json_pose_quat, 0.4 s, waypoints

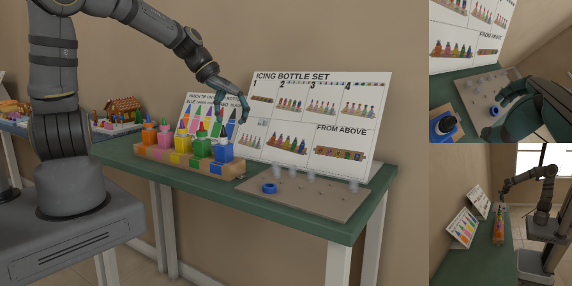R 438 -92 167, -1 1 -100, 50 -86 -1, 43, tips 12 11 104, 20 68 105, 5 67 105. Base. Camera -97 -661 329, 62 74 -28, 76 -65 -4
{"arm": {"position": [0.438, -0.092, 0.167], "rotation": [0.005, -0.965, -0.261, 0.003], "gripper": 0.043, "thumb": [0.012, 0.011, 0.104], "index": [0.020, 0.068, 0.105], "middle": [0.005, 0.067, 0.105]}, "base": [0.000, 0.000, 0.000]}

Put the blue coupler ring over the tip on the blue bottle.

{"arm": {"position": [0.437, -0.223, 0.049], "rotation": [0.002, -0.908, -0.419, 0.000], "gripper": 0.044, "thumb": [0.012, 0.012, 0.104], "index": [0.020, 0.067, 0.105]}}
